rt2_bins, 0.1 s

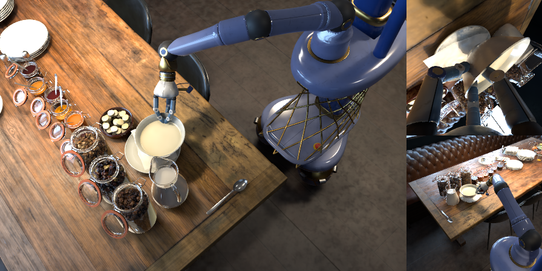R 728 -189 871, 53 44 -73, 56 46 69, 2, tips 0 -17 146, 4 -1 147, -5 -1 146. Camera 1063 543 2139, -27 -40 -87, -77 64 -6

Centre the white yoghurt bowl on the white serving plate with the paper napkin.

0 134 123 122 128 130 128 183 128 128 128 128 128 128 128 128 128
